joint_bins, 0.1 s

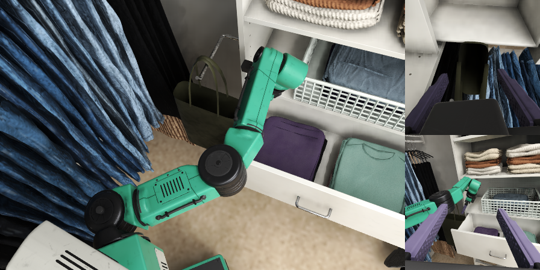R joints 35 45 17 124 -69 76 0, 345 -106 625, 40 91 -11, 88 -41 -21, 80. L joints 97 -9 94 60 52 85 93, 484 452 312, -34 39 -86, -62 -78 -11, 80. Torso joints 856. Camera 287 -65 1222, 3 45 -89, 93 -35 -14

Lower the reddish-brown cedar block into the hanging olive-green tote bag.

done
